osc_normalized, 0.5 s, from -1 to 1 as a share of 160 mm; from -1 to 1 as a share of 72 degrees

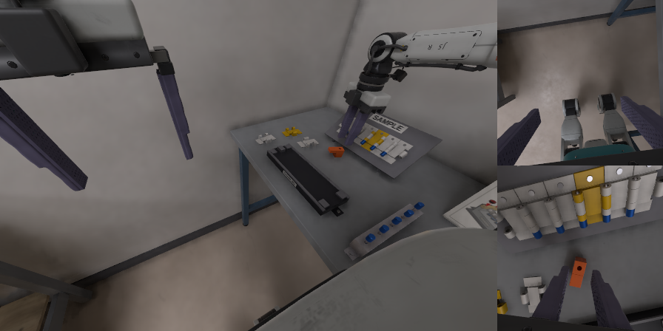R 439 -555 81, -1 0 -100, -93 36 1, 36. L 371 31 248, 0 0 -100, 0 -100 0, 128. Base. Head -26 43. Camera 145 -36 405, 66 -32 -68, -44 -90 0

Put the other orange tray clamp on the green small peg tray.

[0.009, -0.004, -0.098, 0.000, 0.000, 0.000, 0.44, 0.000, 0.000, 0.000, 0.000, 0.000, 0.000, -1.00, 0.000, 0.000, 0.000, 0.000, 0.000]
